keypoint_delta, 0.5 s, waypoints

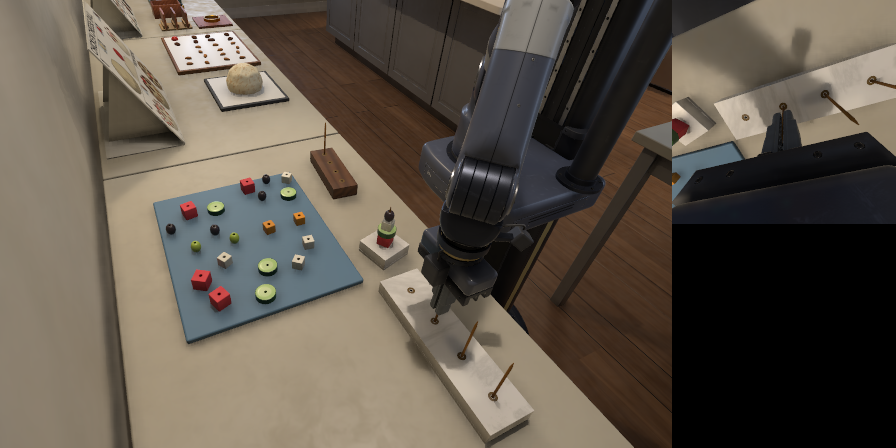R 187 513 400, 0 100 1, 42 1 -91, 3. Base. Camera 590, 3 66 75, 100 -5 0

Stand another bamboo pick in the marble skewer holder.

R497502499501499495497499503 B500500500
